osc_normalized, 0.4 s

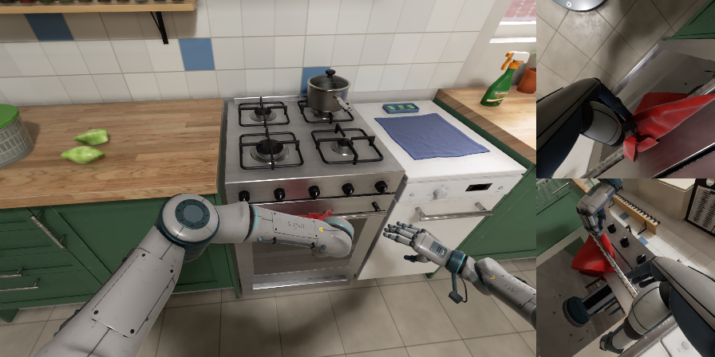R 629 -336 729, 53 45 -72, 28 71 64, 93, tips 15 -10 122, 21 103 119, 4 105 123, -13 105 119, -28 102 98. L 623 -70 761, 92 10 -37, 36 10 93, 0, tips 17 -39 123, 21 -53 121, 4 -49 124, -12 -48 120, -28 -50 106. Camera 133 12 1409, 74 10 -66, 14 -99 0

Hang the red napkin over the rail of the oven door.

[0.000, 0.000, 0.000, 0.000, 0.000, 0.000, -1.00, 0.000, 0.000, 0.000, 0.000, 0.000, 0.000, 0.000, 0.000, 0.000, 0.000, 0.000, 0.000, 0.000, 0.000, 0.000, -0.002, -0.005, -0.157, 0.059, -0.174, 0.014, 0.99, 0.000, 0.000, 0.000, 0.000, 0.000, 0.000, 0.000, 0.000, 0.000, 0.000, 0.000, 0.000, 0.000, 0.000, 0.000]
